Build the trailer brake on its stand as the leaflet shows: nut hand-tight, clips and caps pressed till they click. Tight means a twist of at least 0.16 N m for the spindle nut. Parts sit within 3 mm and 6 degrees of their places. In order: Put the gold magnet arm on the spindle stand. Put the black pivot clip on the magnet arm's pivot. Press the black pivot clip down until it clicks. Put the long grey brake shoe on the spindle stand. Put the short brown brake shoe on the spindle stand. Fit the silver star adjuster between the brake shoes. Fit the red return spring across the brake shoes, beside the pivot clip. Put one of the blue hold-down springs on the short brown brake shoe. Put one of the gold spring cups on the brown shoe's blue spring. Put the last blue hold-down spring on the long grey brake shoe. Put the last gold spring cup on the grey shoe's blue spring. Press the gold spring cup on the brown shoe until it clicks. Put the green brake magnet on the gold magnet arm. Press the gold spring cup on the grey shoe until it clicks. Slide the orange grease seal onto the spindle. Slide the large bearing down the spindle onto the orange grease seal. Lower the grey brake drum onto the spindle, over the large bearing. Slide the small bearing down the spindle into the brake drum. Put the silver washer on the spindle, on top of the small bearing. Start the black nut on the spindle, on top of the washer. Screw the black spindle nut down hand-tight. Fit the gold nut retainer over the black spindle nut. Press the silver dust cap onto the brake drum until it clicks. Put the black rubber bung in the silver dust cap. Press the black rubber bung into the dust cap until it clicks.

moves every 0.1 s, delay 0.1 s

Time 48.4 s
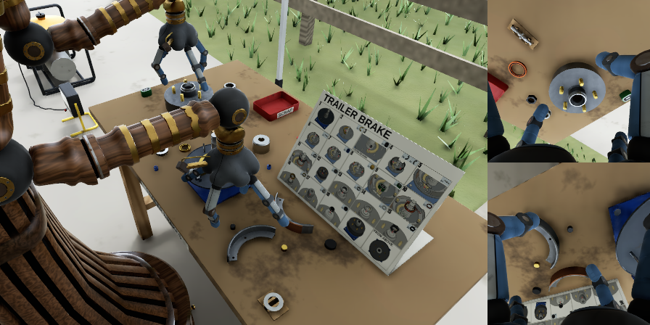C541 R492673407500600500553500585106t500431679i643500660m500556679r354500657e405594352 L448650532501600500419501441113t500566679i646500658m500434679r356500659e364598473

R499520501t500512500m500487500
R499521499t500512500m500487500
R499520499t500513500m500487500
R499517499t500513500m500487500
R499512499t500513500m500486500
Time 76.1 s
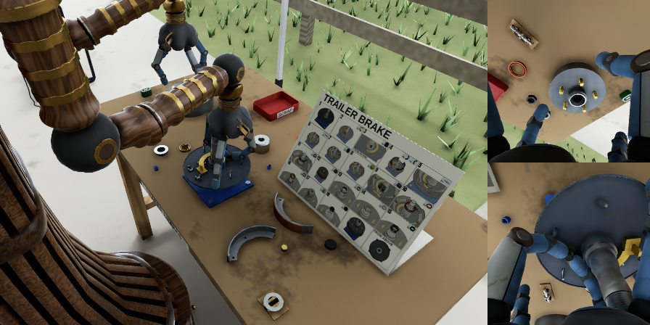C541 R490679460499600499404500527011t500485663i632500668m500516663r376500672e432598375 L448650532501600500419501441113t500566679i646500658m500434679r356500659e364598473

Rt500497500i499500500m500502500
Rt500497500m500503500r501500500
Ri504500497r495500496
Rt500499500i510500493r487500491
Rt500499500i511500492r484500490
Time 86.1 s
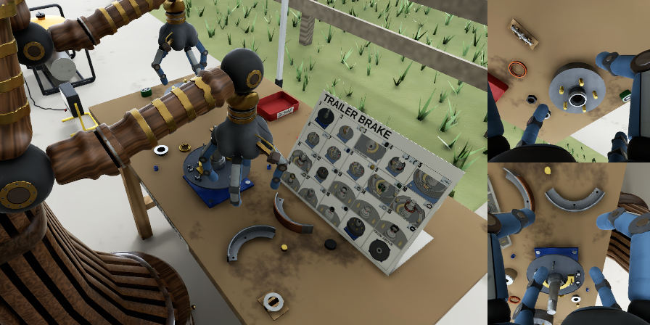C541 R499653407500600500401500517122t500424679i566500679m500565679r435500679e413595349 L448650532501600500419501441113t500566679i646500658m500434679r356500659e364598473

R500515487t500512500i488500500m500488500r512500500
R500519491t500512500i488500500m500488500r512500500
R499523495t500512500i488500500m500488500r512500500
R499524499t500512500i488500500m500488500r512500500
R499525500t500512500i488500500m500488500r512500500
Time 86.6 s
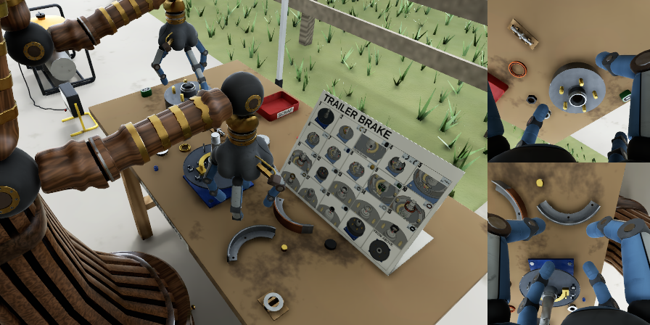C541 R499662400500600500401500516086t500442679i548500679m500547679r453500679e410594346 L448650532501600500419501441113t500566679i646500658m500434679r356500659e364598473

R499525500t500512500i488500500m500488500r512500500
R499525500t500512500i488500500m500488500r512500500
R499525500t500512500i489500500m500489500r507500500
R499522499t500512500i494500500m500494500r506500500
R499518499t500512500i496500500m500496500r504500500
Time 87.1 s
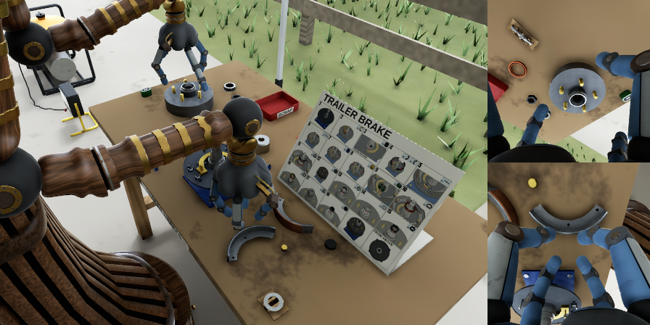C541 R499675400500600500401500516049t500462679i530500679m500530679r470500679e410594346 L448650532501600500419501441113t500566679i646500658m500434679r356500659e364598473

R499513500t500503498i493500497m500493497r507500497
R499508500t500509495i482500492m500483492r518500492
Rt500501500i499500500m500499500r501500500
Rt500508498i493500497m500493497r507500497
R499501499t500512495i486500492m500486492r513500492
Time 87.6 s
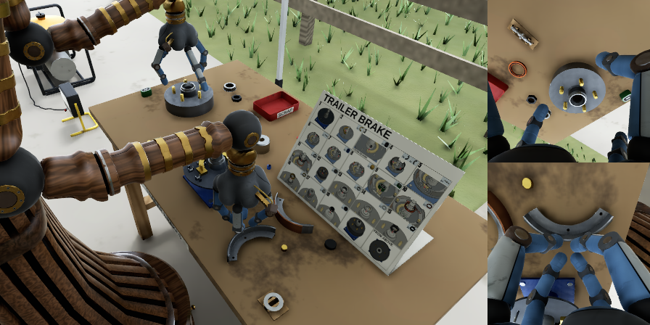C541 R499681400500600500401500516022t500475676i517500675m500517675r483500675e411594346 L448650532501600500419501441113t500566679i646500658m500434679r356500659e364598473

Rt500498502i507500503m500507503r493500503
Rt500494504
R500501500
R500503500
R500504500
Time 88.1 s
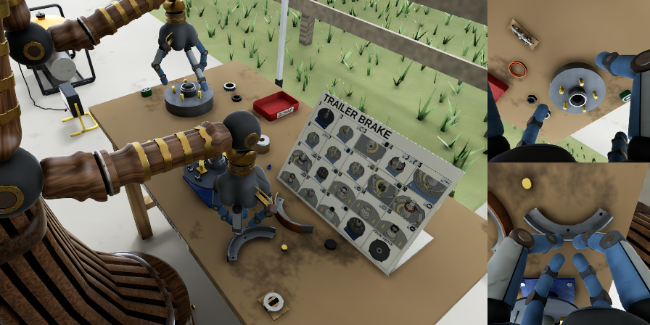C541 R499682400501600500401501516030t500474678i524500678m500524678r476500678e411594346 L448650532501600500419501441113t500566679i646500658m500434679r356500659e364598473

R499505500
R499506499
R500506499
R500506500
R500506500
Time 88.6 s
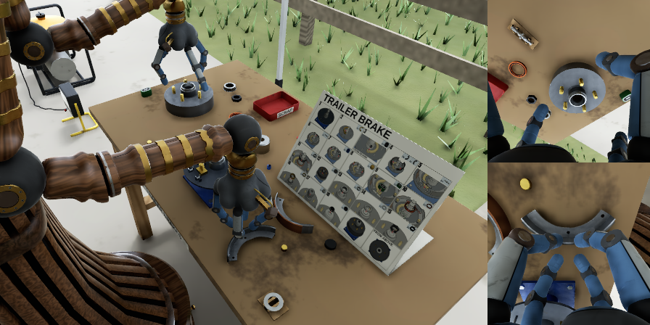C541 R499684400500600500401500516032t500474679i526500679m500525679r474500679e411595347 L448650532501600500419501441113t500566679i646500658m500434679r356500659e364598473

R500506500
R500504500500500501500
R499503499
R499504499
R499506500
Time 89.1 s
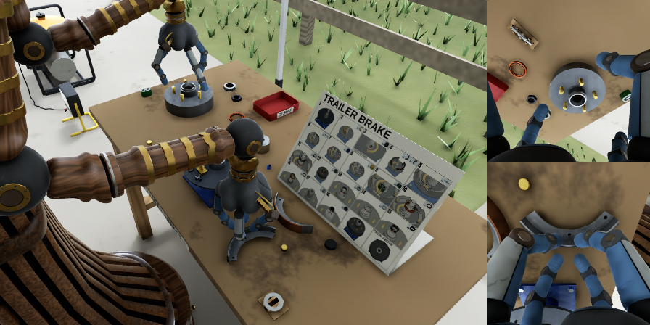C541 R500686401500600500401500516032t500474679i526500679m500525679r474500679e412595348 L448650532501600500419501441113t500566679i646500658m500434679r356500659e364598473

R499507500
R499507500
R500506500
R500506500
R499506499
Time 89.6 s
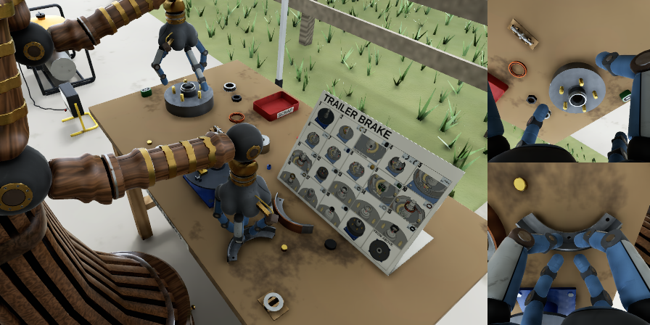C541 R499690401500600500401500516032t500474679i526500679m500525679r474500679e413595348 L448650532501600500419501441113t500566679i646500658m500434679r356500659e364598473

R499505499
R499503499
hold
hold
Rt500504500i496500500m500496500r504500500
Rt500505500i495500500m500495500r505500500
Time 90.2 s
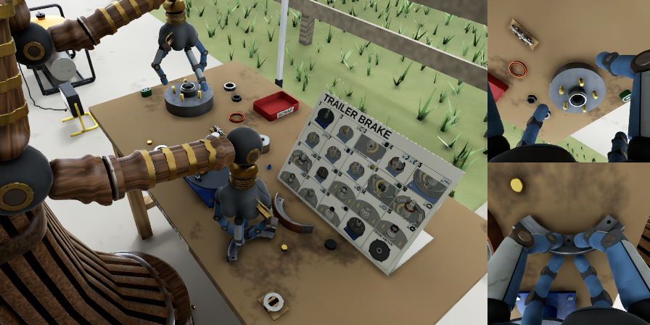C541 R499691400500600500401500516032t500474679i526500679m500525679r474500679e413595349 L448650532501600500419501441113t500566679i646500658m500434679r356500659e364598473

Rt500505500i494500500m500494500r505500500
R500500500t500505500i494500500m500494500r505500500
Rt500505500i494500500m500494500r505500500
Rt500505500i494500500m500494500r506500500
Rt500505500i494500500m500494500r506500500
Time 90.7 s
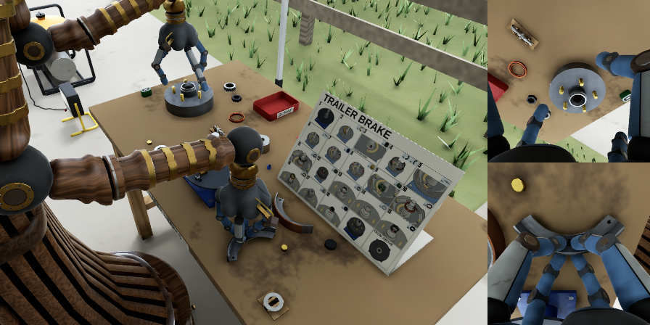C541 R500691400500600500401500516017t500482679i518500679m500518680r481500679e413595349 L448650532501600500419501441113t500566679i646500658m500434679r356500659e364598473

Rt500499500i498500499m500498499r506500500
Rt500503498i495501497m500494497r504500497
Rt500511493i483501490m500483489r516500490
Rt500519489i474501483m501474483r525499483
Rt500518489i475502483m502474482r525498483
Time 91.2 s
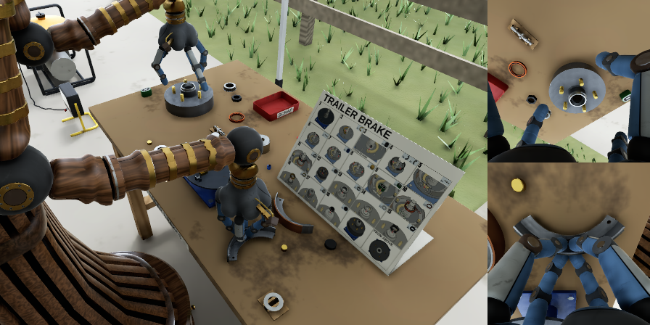C541 R500691400500600500401500516009t500485678i513498679m499514679r486501679e413595349 L448650532501600500419501441113t500566679i646500658m500434679r356500659e364598473

R499500500t500514492i481504488m502478486r521497486
Rr520497487
hold
Ri482505488r520496487
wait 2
R499498499
R499495499i482506489r520495487
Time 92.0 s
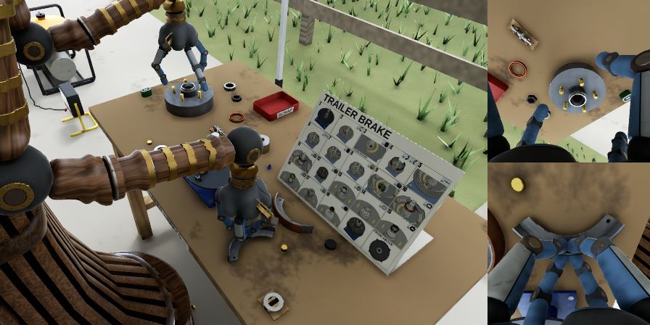C541 R499691401500600500401500516007t500487678i511498677m499513678r487501678e413595349 L448650532501600500419501441113t500566679i646500658m500434679r356500659e364598473

R499492500
R499490500
R499488500t500514491i481507487m503477485r522494485
R499489499t500517490i478507485m503474483r525494483
R499494499t500519488i475507482m503471480r527494480
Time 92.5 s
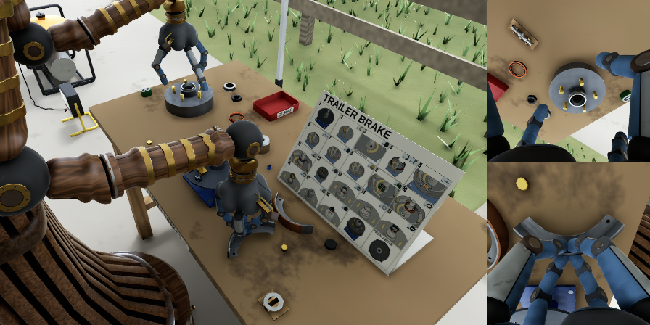C541 R499687401500600500401500516007t500487678i511498677m499513678r487501678e412595348 L448650532501600500419501441113t500566679i646500658m500434679r356500659e364598473

Rt500519487i474508481m503470479r529494479
hold
Ri474508482r529493479
hold
R499503500
R499505499
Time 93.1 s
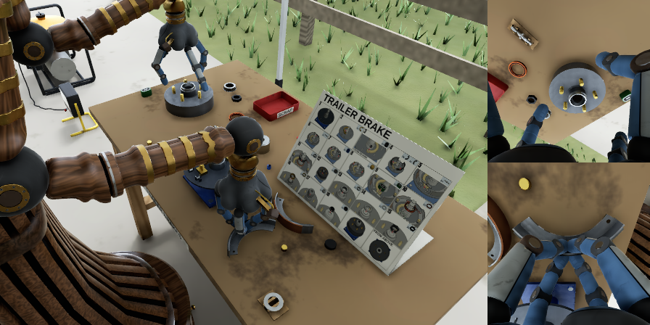C541 R499685401500600500401500516006t500487677i511498677m499512678r488501678e412595347 L448650532501600500419501441113t500566679i646500658m500434679r356500659e364598473

R499506499t499519488i474509482r529492479
R499505500
R499505500
R499506500
R500506500500500499500t499519488i475510482m504470479r529491479
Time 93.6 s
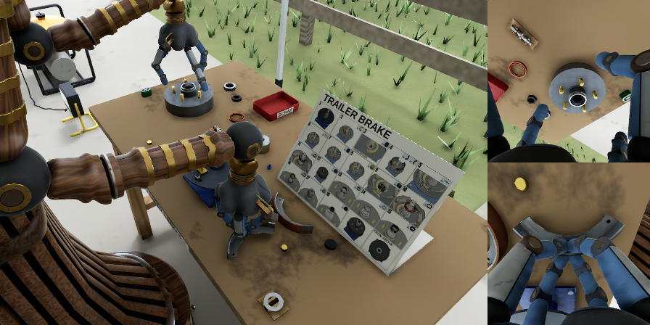C541 R499688400499600500401499516006t500487677i511498677m499512678r488501678e412595348 L448650532501600500419501441113t500566679i646500658m500434679r356500659e364598473

R500505500
R499504499
R499503499
R499502500t499519487i475511482r529490479
R500502500
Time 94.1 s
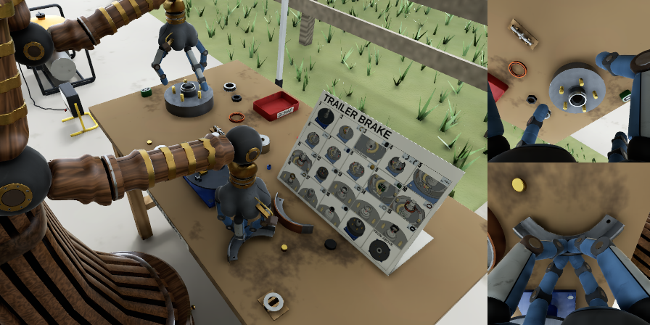C541 R499691400500600500401500516006t500487677i511498677m499512678r488501678e413595348 L448650532501600500419501441113t500566679i646500658m500434679r356500659e364598473

R500502500
R499502500
Rt499519487i475512482
R499502499
hold
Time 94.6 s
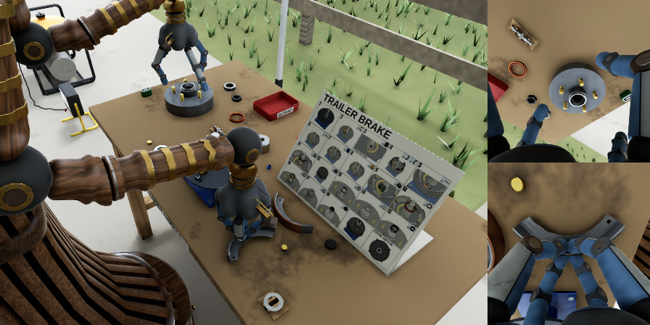C541 R499692401500600500401500516006t500487677i511498677m499512678r488501678e413595348 L448650532501600500419501441113t500566679i646500658m500434679r356500659e364598473

R499500500t499519488i475513482r529489478
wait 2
Rt499519487r529488478
Rt499519488i475514483m505470479
Rt499519488
R500501499t499516489i478512485m504474482r526490481
Rt500507496i491504495m502488494r511496494
Rt500499500i501500500m500501500r499500500
Rt500499500
Rt500499499i502501499m501501499r499499499
Rt500498499i502501499m501501499r499499499
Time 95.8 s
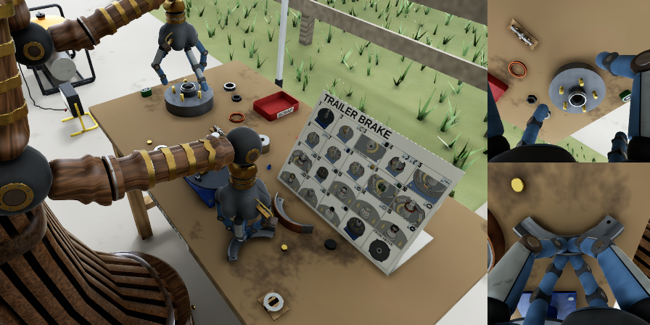C541 R499692400500600500401500516010t500485678i512497678m498515679r485502678e413595348 L448650532501600500419501441113t500566679i646500658m500434679r356500659e364598473

Rt500496500i505501500m501504500r496499500
Rt500490501i512502501m502510500r490498500
Rt500491501i512502501m502511500r490498500
Rt500493501i507501501m501507501r494499501
Rt500496501m500502501
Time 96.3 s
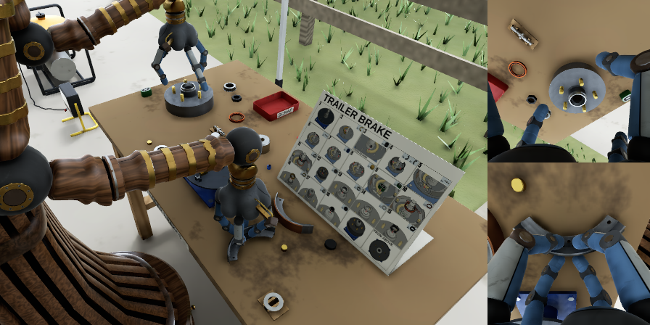C541 R500692401500600500401500516029t500476678i524499678m500524678r476500678e413595348 L448650532501600500419501441113t500566679i646500658m500434679r356500659e364598473

Ri501500501m500501501r499500501
Rt500502499i497500498m500496498r504500498
Rt500508497i489501495m500489494r511500494
Rt500512494i483501491m500482490r517500491
Rt500510495i486500492m500485492r514500492
R499500500t500494503i508500504m500508504r492500504
R499499500t500496503i504502503m501505503r496499503
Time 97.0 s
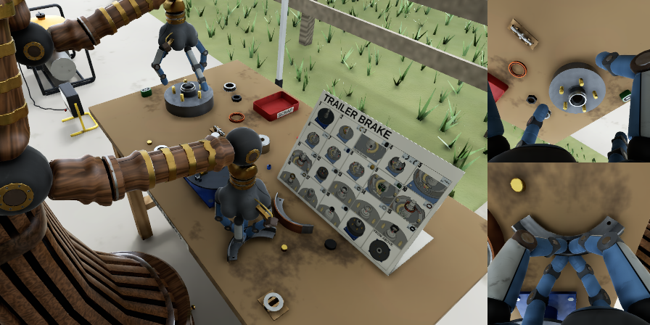C541 R499692400500600500401500516011t500484674i514499673m499514673r486501673e413595348 L448650532501600500419501441113t500566679i646500658m500434679r356500659e364598473

R498499499500497500500t500501500i498503499m501498499r502499499
R497499498500494500500t500496502i506501503m500506503r494500503
R495500497500493500500i507500504
R494501496500492500500i509500504m500508504
R495501495500491500500i504500502
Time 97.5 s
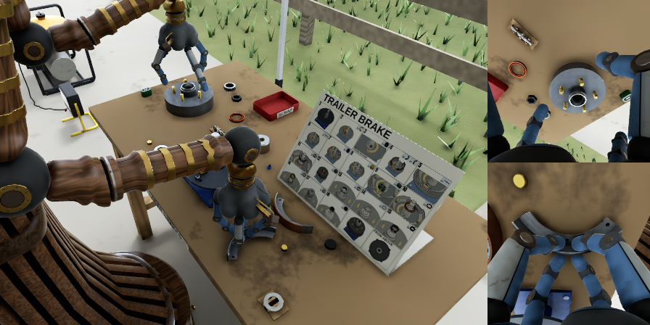C541 R498691400500600500400500509025t500477678i522500678m500522677r478500677e413595347 L448650532501600500419501441113t500566679i646500658m500434679r356500659e364598473

R495500496500491500500i501500500
R495500496500492500500
R496501495500492500500
R496501495500492500500
R495501495500493500500
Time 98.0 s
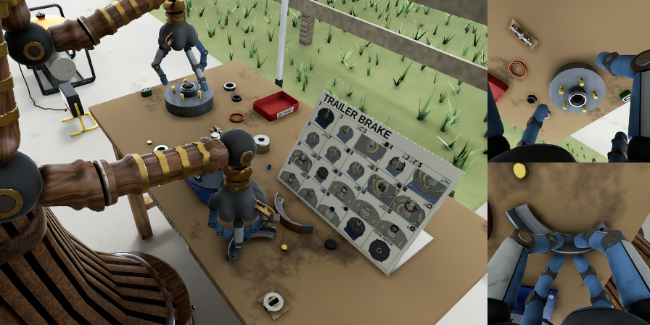C541 R496691398500600500400500493030t500475679i525500679m500525679r476500678e411594343 L448650532501600500419501441113t500566679i646500658m500434679r356500659e364598473

R496501495500493500500
R496500495500492500500
R496500496500492500500
R496501495500493500500
R497501494500493500500
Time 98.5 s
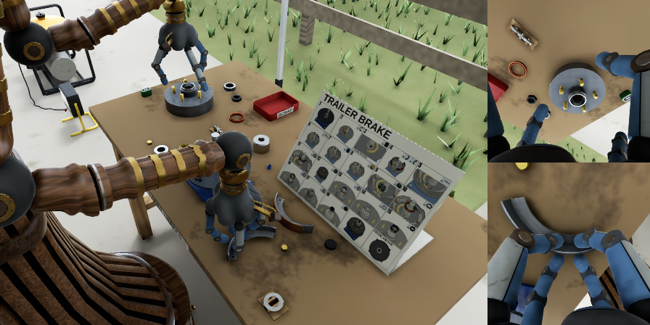C541 R494691396500600500402500478030t500475679i525500679m500525679r476500678e411593340 L448650532501600500419501441113t500566679i646500658m500434679r356500659e364598473

R498501496500495500500
hold
hold
Rt500504500i496500500m500496500r503500500
R499501500t500505500i495500500m500495500r504500500
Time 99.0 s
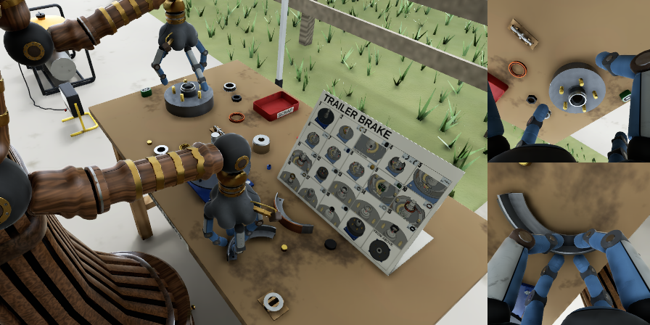C541 R493691394500600500404500471030t500475679i525500679m500525679r476500678e411592338 L448650532501600500419501441113t500566679i646500658m500434679r356500659e364598473

Rt500505500i495500500m500495500r504500500
Rt500505500i495500500m500495500r505500500
Rt500505500i495500500m500495500r504500500
Rt500505500i495500500m500495500r505500500
Rt500505500i494500500m500494500r505500500
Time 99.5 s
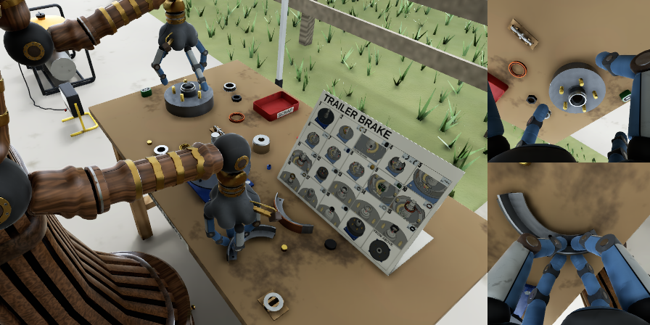C541 R493691394500600500404500471015t500483679i518500679m500517679r482500679e411592338 L448650532501600500419501441113t500566679i646500658m500434679r356500659e364598473

Rt500500499i494500500m500499500r505500500
Rt500502499i497500498m500496498r502500499
Rt500512493i484500490m501482490r515500491
Rt500521488i473501481m501470480r527499481
Rt500518489i477502485m501473482r524499484
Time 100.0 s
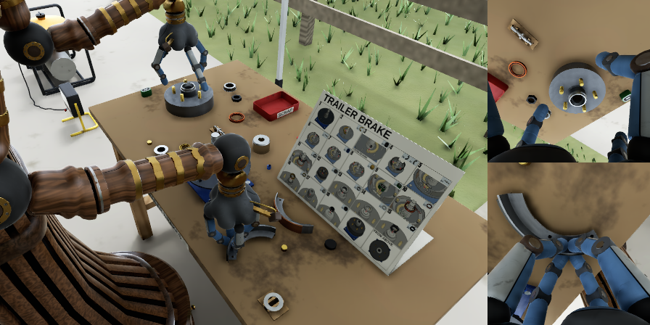C541 R493691394500600499404500471009t500486678i511498678m499514679r487501678e411592338 L448650532501600500419501441113t500566679i646500658m500434679r356500659e364598473

Ri480503487r522497486
Ri481504487m502475484
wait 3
Ri481505487m502475483r522495485
hold
hold
R499498499
R500495499i481506488r522494486
R500490500
R499486500
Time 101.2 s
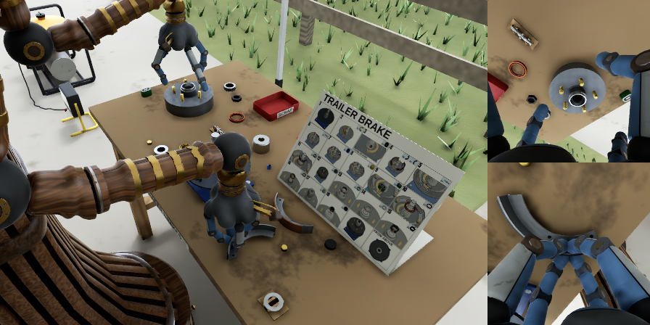C541 R493690394500600500404500471007t500487678i510498677m499513678r487501677e410592338 L448650532501600500419501441113t500566679i646500658m500434679r356500659e364598473

R499485500
R499485499t499518489i480507486m503473482r523494484
R499485499t499520487i477508484m503470479r527493481
R499487499t499522485i474508481m503467476r530493478
R499492500t499523484i472508479m503466474r531493477
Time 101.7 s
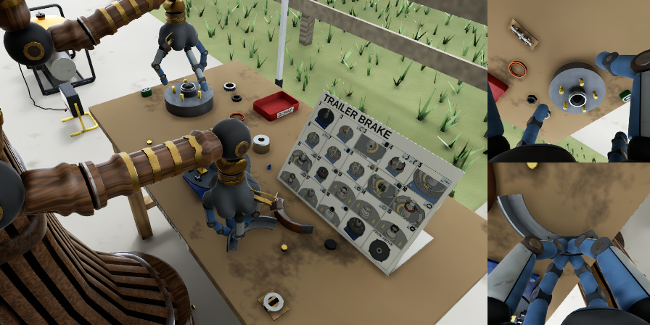C541 R493681394500600500404500471006t500487678i510498677m499513678r488501677e409591336 L448650532501600500419501441113t500566679i646500658m500434679r356500659e364598473

Rt499523484
R500500500t499523484i473508480
hold
hold
R499499501501502500500
